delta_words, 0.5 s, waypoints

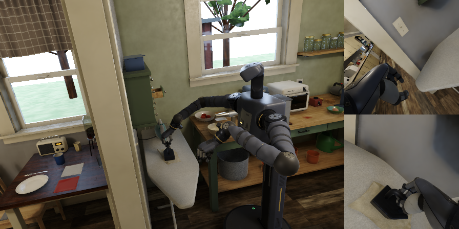R -112 816 1472, 0 100 0, -95 1 -31, 0, tips 19 44 122, 26 56 124, 4 48 123, -12 53 120, -27 55 109. L 103 662 1000, -17 99 -2, 98 17 10, 13, tips 15 -27 124, 15 -66 125, 6 -44 74, -10 -40 66, -21 -39 60. Camera 1794, -4 36 93, 99 10 0

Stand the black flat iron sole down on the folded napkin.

R up 5 near 3 tipaway 0t500530483i494483492m500494497r500498499l502495498 L right 1 near 1 tipaway 0 open 1t501500500i500500500m500500501r500500500l500500500
